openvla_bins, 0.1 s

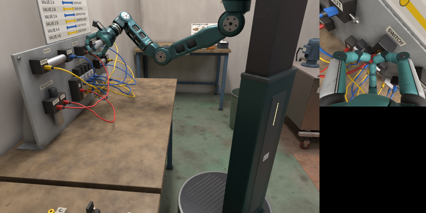R -344 -259 1058, -78 62 9, -21 -40 89, 10, tips 0 -14 137, 8 5 133, -14 8 137. Base. Camera 1290, -2 -91 -42

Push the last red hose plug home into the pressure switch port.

127 128 129 128 128 128 0 128 128 128 128 128 129 128 128 129 128 128 128
